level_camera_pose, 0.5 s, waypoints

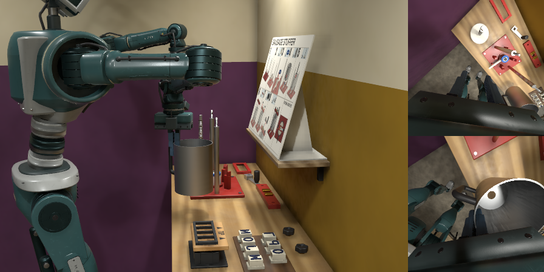R -94 323 1353, 0 100 -1, 99 0 -14, 4. L -100 162 1740, 0 100 -1, 67 0 -75, 40. Base. Camera 1326, 0 20 98, 100 1 0
R476581588500600499599500486004 L475540685500600499567500425040 B500500500

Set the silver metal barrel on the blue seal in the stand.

R468577601501600499599499511000 L478541688500600500569500427040
